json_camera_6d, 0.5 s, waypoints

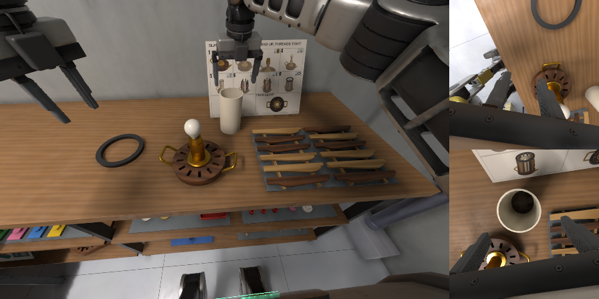R 34 -222 485, -2 57 82, 99 -13 11, 110. L -272 -76 278, 0 67 74, 48 -65 59, 41. Base. Head -5 48. Camera 425, 0 -67 -74
{"right": {"position": [0.034, -0.222, 0.485], "rotation": [-0.167, -0.811, 0.560, 0.986, -0.125, 0.112], "gripper": 0.110}, "left": {"position": [-0.272, -0.076, 0.278], "rotation": [-0.879, -0.356, 0.318, 0.478, -0.654, 0.586], "gripper": 0.041}, "base": [0.000, 0.000, 0.000], "head": [-0.088, 0.836]}

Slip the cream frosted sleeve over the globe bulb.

{"right": {"position": [0.024, -0.226, 0.492], "rotation": [-0.158, -0.819, 0.552, 0.987, -0.121, 0.104], "gripper": 0.110}, "left": {"position": [-0.280, -0.075, 0.274], "rotation": [-0.900, -0.329, 0.287, 0.437, -0.667, 0.604], "gripper": 0.040}, "base": [0.000, 0.000, 0.000], "head": [-0.088, 0.835]}
